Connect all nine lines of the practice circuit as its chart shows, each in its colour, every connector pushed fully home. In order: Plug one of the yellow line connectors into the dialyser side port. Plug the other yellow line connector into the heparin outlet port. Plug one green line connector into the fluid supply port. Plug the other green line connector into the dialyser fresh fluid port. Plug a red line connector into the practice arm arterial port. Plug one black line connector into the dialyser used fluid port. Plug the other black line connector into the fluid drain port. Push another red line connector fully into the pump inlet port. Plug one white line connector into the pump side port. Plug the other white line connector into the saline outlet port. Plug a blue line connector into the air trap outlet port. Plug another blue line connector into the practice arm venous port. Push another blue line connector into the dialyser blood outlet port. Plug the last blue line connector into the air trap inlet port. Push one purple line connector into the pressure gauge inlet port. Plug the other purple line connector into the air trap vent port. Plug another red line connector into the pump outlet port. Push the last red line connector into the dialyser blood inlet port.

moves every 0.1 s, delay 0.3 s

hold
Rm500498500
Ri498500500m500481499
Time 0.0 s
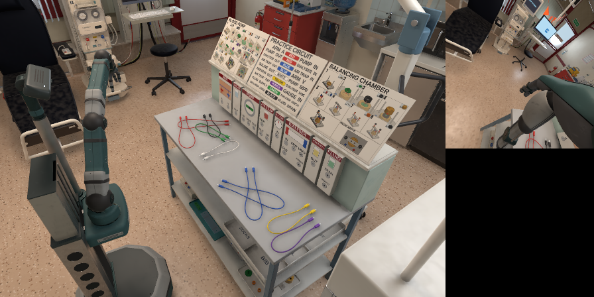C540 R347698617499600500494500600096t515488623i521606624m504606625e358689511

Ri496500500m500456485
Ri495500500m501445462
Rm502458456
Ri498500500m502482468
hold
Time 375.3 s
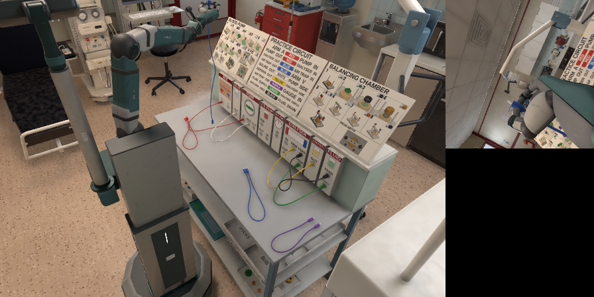C540 R477594636490462592599505513002t521533607i519555608m506545563e407602511

B534500499
B525500499
B515500500
hold
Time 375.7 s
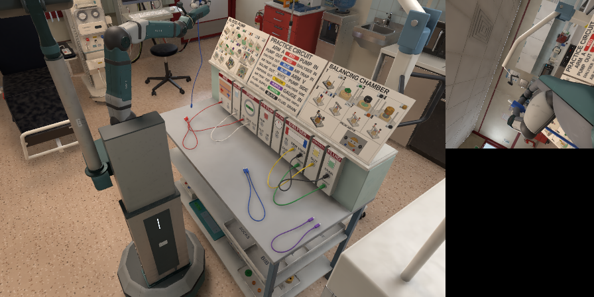C540 R468594650491462592599505512002t521533607i519555608m506545563e397602527

Rt499508496i502491495
hold
hold
hold
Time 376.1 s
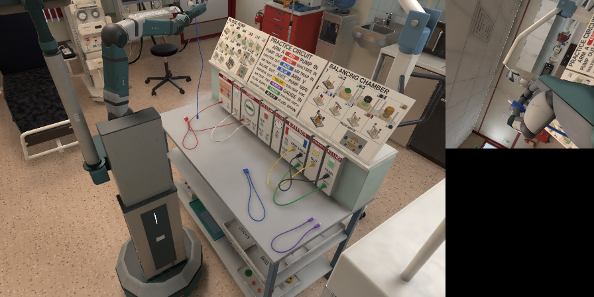C540 R466594654491462592599505512002t521533607i519555608m506545563e395602530

Ri501490494
hold
R500500500
Ri495490492
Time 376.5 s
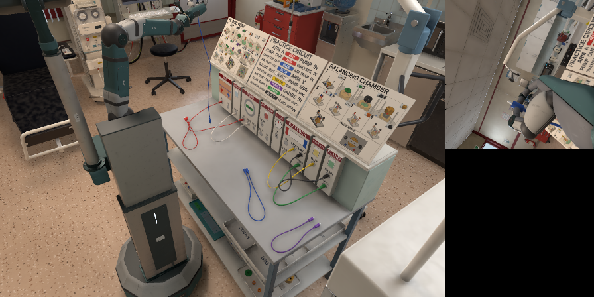C540 R466594654491462592599505512003t520533607i521555608m506545563e395602530

hold
hold
Ri501490494
Rt501508495i502491495
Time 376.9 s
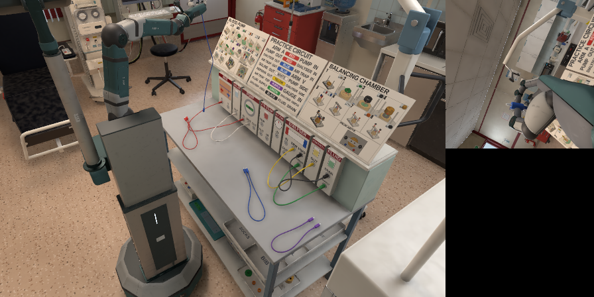C540 R466594654491462592599505512002t519533607i520555607m506545563e395602530

hold
hold
R499504501
R498511502500499500500
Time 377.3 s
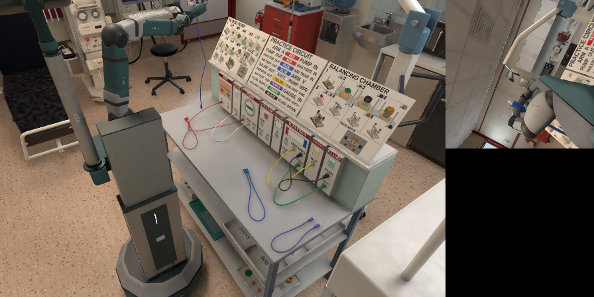C540 R466594654491462592599505512003t520533607i520555607m506545563e395602530

R497518503
R497524503
R498530500
R499535497
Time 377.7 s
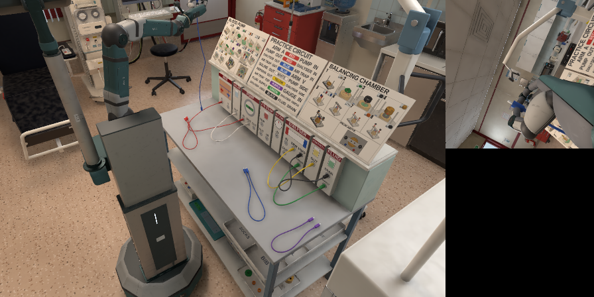C540 R465597655490462592599505513003t520533607i520555607m506545563e396602531

R501540493500501500500
R503545490
R505547483500502500500t500508495
R507545476499504500500t500511494i501488493
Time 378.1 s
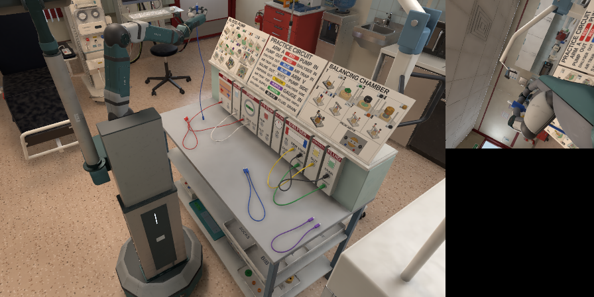C540 R465610654490462592599505513003t520533607i520555607m506545563e397603534

R509541469499505501500t500513493i501487492
R510538465499505502500t500515491i502485490
R512536464498506503500t501517490i503484489
R515536465498506503500t501518489i503482488
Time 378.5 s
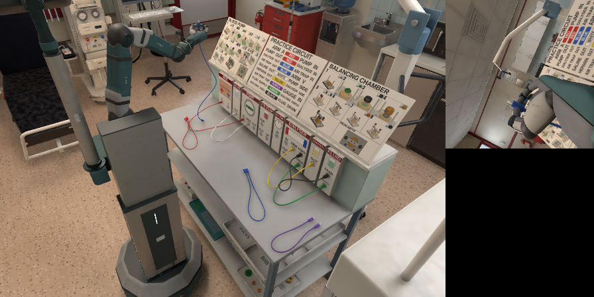C540 R467630646495463593600505508002t520533607i519555607m506545563e399603535

R515537465497507504500i504482488
R514537465496507505500
R514536464496507506500
R514536464496507507500
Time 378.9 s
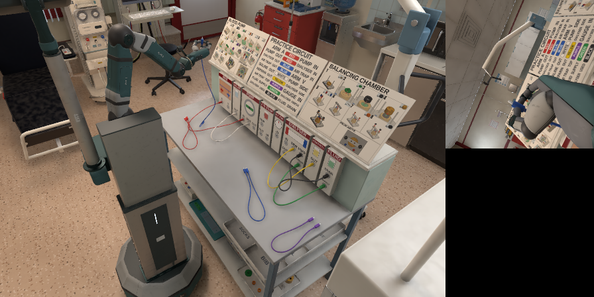C540 R474648629506466594599511498002t520533607i519555607m506545563e401603534

R514537465495507507500
R515539466495508508500
R516539466494508509500
R515537467494508510500
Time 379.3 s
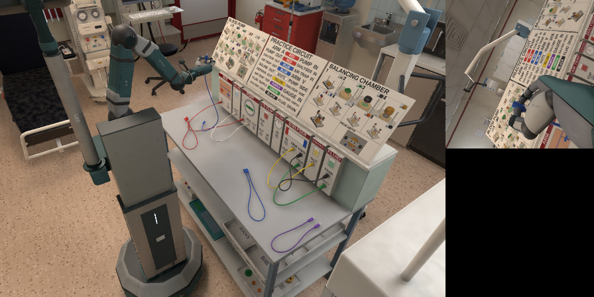C540 R480664614518474595597519487002t520533607i519555607m506545563e404604534

R517538469494508511500
R520540470493508512500
R521541472492508512500
R520539472492508513500
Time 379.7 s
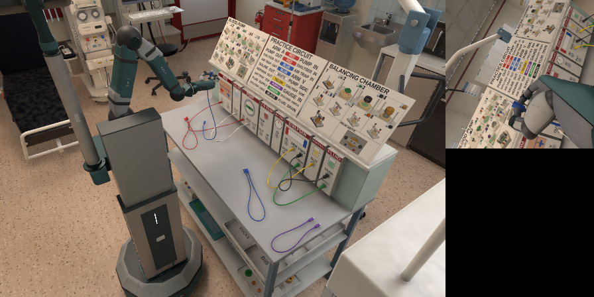C540 R486679602530484594593529476002t520533607i519555607m506545563e410605535

R520539475492507513500
R521540478492506514500
R524542483491506514500
R525542486491505515500
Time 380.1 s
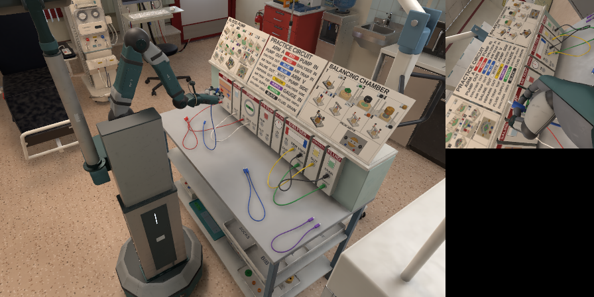C540 R494696591542500591583542462002t520533607i519555607m506545563e417608535

R526543489490504515500
R528543492490502515500
R530543497490501514500
R532542500489500514500
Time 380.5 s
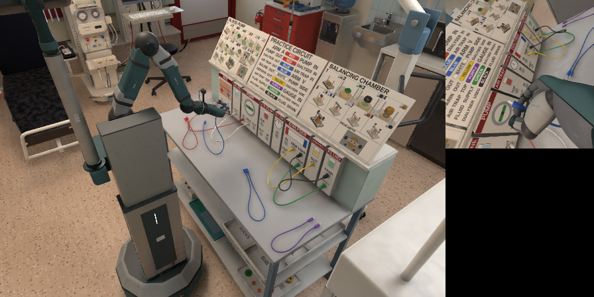C540 R506718584546523586568553449002t520534607i519555607m506545563e427613537

R533539503489499514500
R533536505490498514500
R528530505491498512500
R521522504493498509500
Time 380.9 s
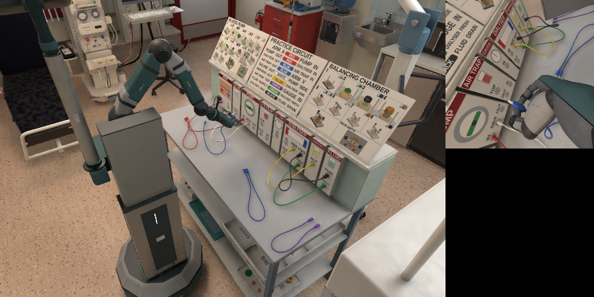C540 R519737585539545581556558441002t520534607i519555607m506545563e439623541

R515517503495498506500
R512516502496498505500t500517490
R509511501497499504500t499513493i503485491m500500499
Rt498509495i502489494
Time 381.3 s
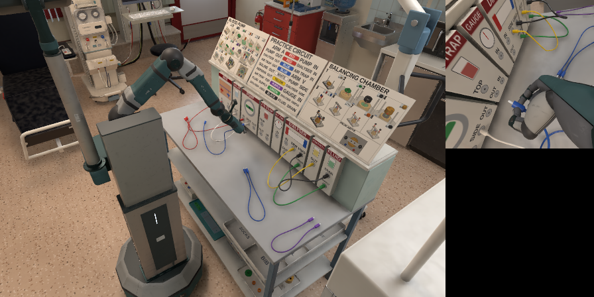C540 R528747587530557577550559437002t520534607i519555607m506545563e448632544

Rt499507496i502490495
hold
Ri500490494
hold
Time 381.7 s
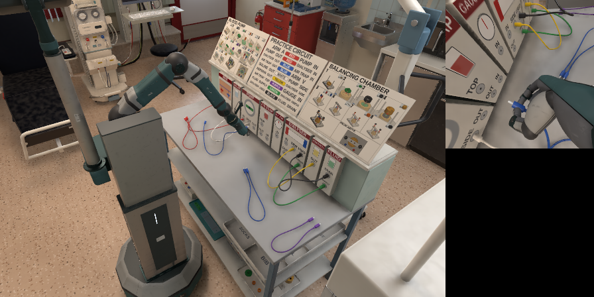C540 R530751588526561575549559436002t518533607i520555608m506545562e450635545

R500500500
hold
hold
hold
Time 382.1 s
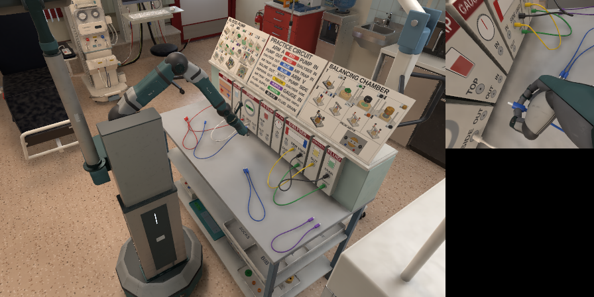C540 R530751588526561575549559436002t517533607i519555608m506545562e450635545

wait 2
R508510504498499502500
R517521509497498505500
R524529514497498506500
R527531515497498507500t500508496i502489493m500500501
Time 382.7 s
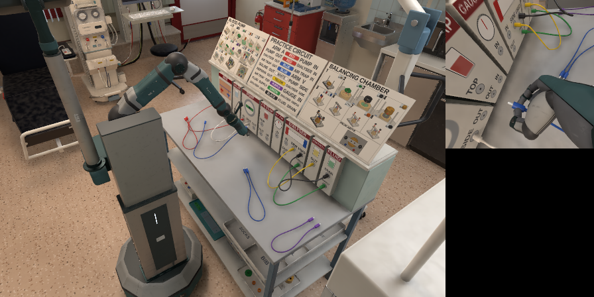C540 R531751588526561575549559435002t517533607i519555608m506545562e451637545

R525529513497498506500t501510494i503487491
R522525511497499505500t501512493i502485490
R518519508498499504500t502514492i501484489
R513513505499499502500t502516491i503483488
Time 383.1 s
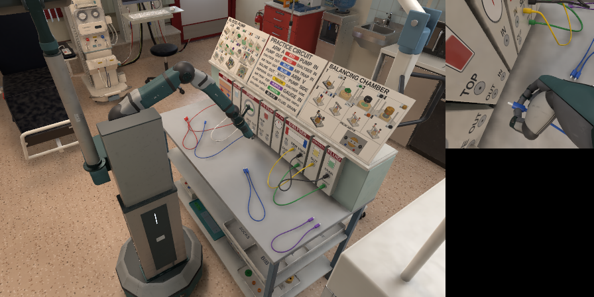C540 R541764594517567572545560434002t517533607i521555608m506545562e459653549

R507507502t503518489i504481486
R502502500500500500500t503516491i504483488
Rt502512493i503486491m500500499
Rt502507496i502490494
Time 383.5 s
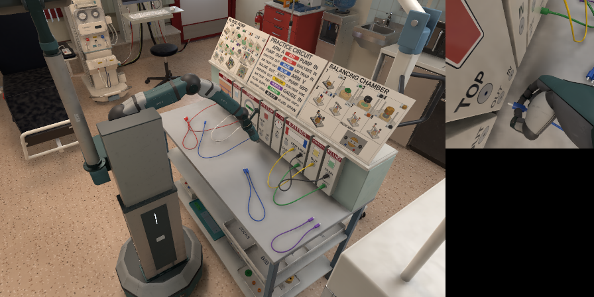C540 R547772597513570570543560433002t517534607i519555607m506545563e462664551

hold
R500500500t501507496
R502501500m500500501
R503501500
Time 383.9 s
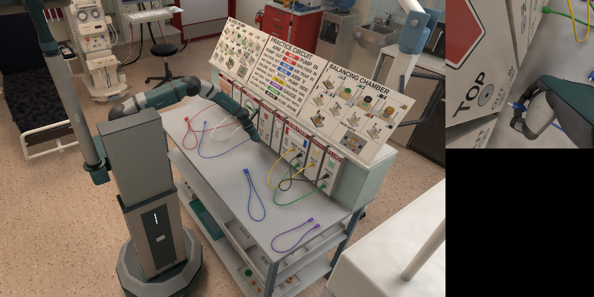C540 R547772597513570570543560433002t517533607i519555608m506545562e462664551

R504501501
R505501502
R505502502
R506501501
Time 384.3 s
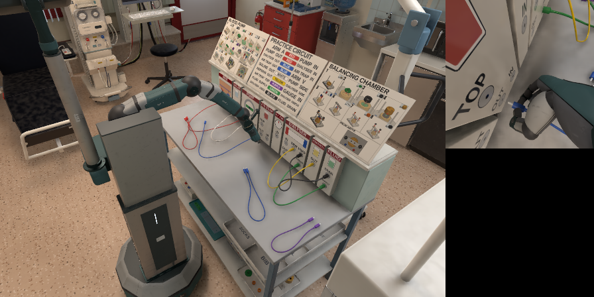C540 R548772597513570570543560432002t518533607i519555608m506545562e462665551

R505501501
R504500502
R503499503
R504499503
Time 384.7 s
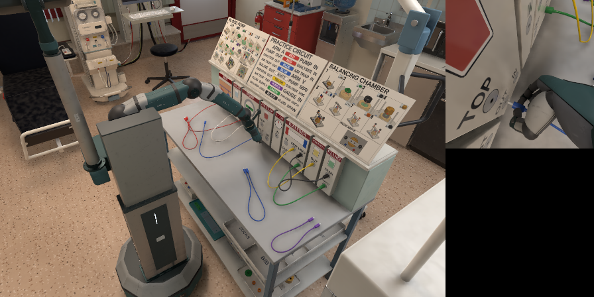C540 R551773598513570570543560432002t518533607i519555608m506545563e463668551

Rt501508495i502489493
Rt502510495i503487492
Rt502512494i502485491
Rt503514492i502484489
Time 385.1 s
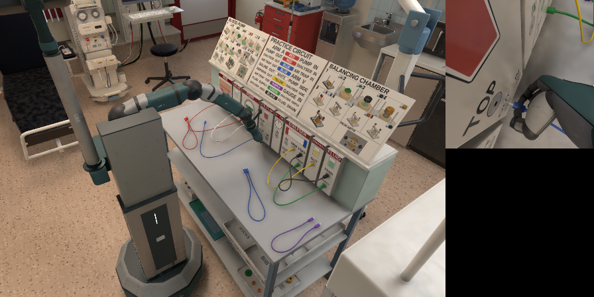C540 R552773598513570570543560432002t517534607i519555608m506545563e463669551

Rt504516491i504483488
Rt504517490i504481487
hold
R502498501
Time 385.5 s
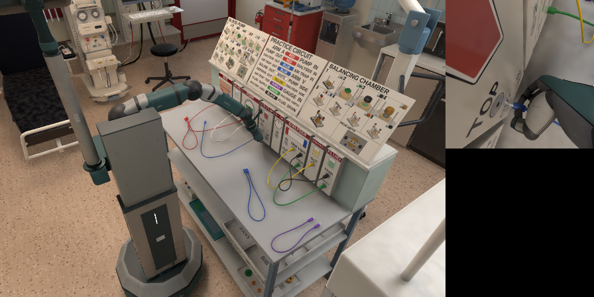C540 R552772599513570570543560432002t516534606i519555607m506545563e463669551

R503497502
R502495503
R501493504
R502493505
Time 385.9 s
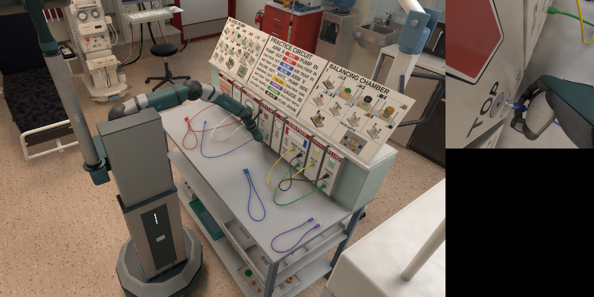C540 R552772599513570570543560432001t516534606i519555607m506545563e463670551

R504495506
R505495507
R506495507
R507495507500499499500
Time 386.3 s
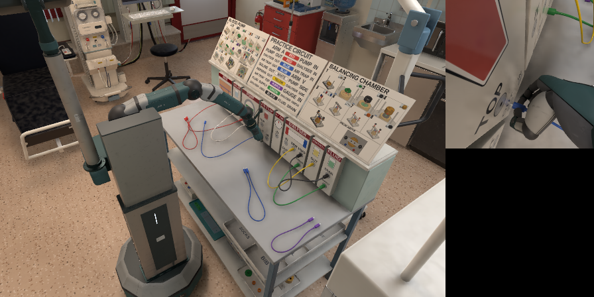C540 R552771600513570570542560432002t518534606i519555608m506545563e463669552

R508495507
R507495506
R500500501500500500500t503518489i504481487
hold
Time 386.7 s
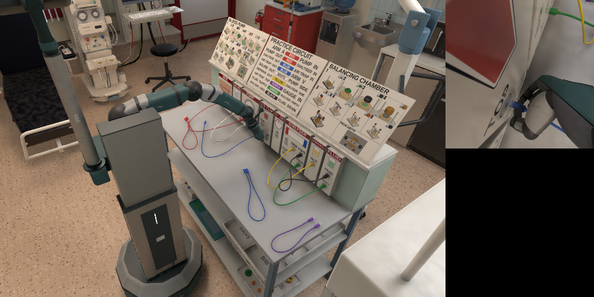C540 R553771601512570570542560432001t517534606i519556608m506545563e463672552

hold
hold
hold
hold
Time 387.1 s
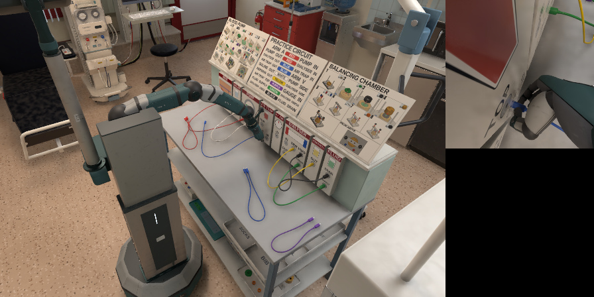C540 R553771601512570570542561432001t518534606i519555608m506545563e463671552

R500500501t502516490i504483489
R499500500t501508496i502492496
Rt500499500i501500500
R499500500t500497500i500502500
R499500500t499495500i498503500
R498500500t499492498i498511499m500499504
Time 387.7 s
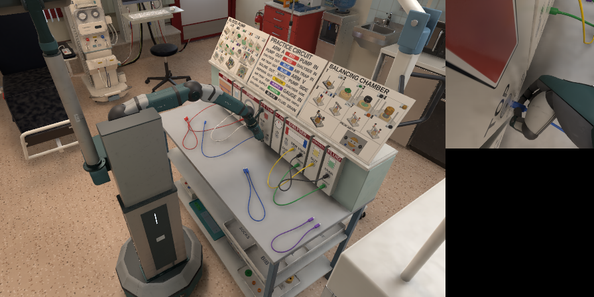C540 R553771600512570570542560432002t518534606i520556608m506545563e463671552

R498500499t499491500i498513499m500499506
Rt500497500i499508499m500500506
Rm500500506
Ri500499500m500499505
